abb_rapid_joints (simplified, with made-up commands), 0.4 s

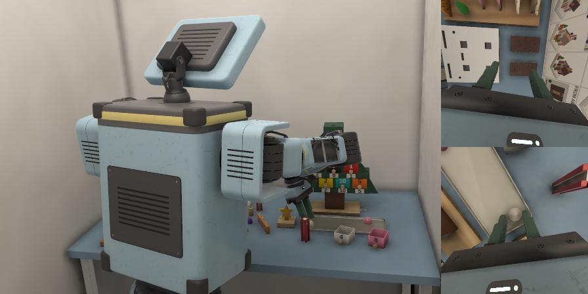R joints 88 19 -106 82 -104 88 -20, 465 -152 36, -2 -34 -94, -100 5 0, 32. L joints 102 44 -98 123 -91 102 -4, 346 234 192, -5 31 -95, 99 14 -1, 62. Torso joints 516. Base. Camera -931 -794 765, 78 55 -28, 56 -83 -8
T_ROB_R: MoveAbsJ [87.9,18.6,-106.4,81.7,-104.1,88.0,-19.9], v10, fine, tool0;
T_ROB_R: g_MoveTo 32.0;
T_ROB_L: MoveAbsJ [101.6,44.3,-97.7,122.7,-91.3,102.5,-4.1], v10, fine, tool0;
T_ROB_L: g_MoveTo 62.0;
Set_torso [515.8];
Set_base [0.0,0.0,0.0];

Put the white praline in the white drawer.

T_ROB_R: MoveAbsJ [86.9,18.4,-106.8,80.9,-104.8,87.1,-20.1], v30, fine, tool0;
